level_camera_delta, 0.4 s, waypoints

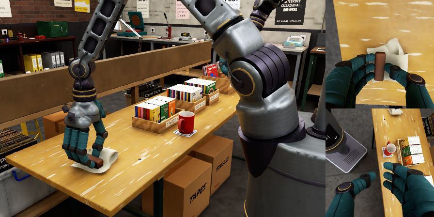R 348 282 1367, -40 89 -22, -75 -18 64, 25, tips 0 -28 232, 37 25 235, 0 25 234, -37 25 235. L -279 538 972, 0 100 0, 50 0 87, 31, tips 0 30 232, 37 -27 235, 0 -29 234, -37 -31 235. Camera 580, 0 33 94, 100 -1 0

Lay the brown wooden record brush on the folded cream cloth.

R500500500t500500500i500501500m500501500r500500500 L499500498500500500506t500505500i500494500m500495500r500497500
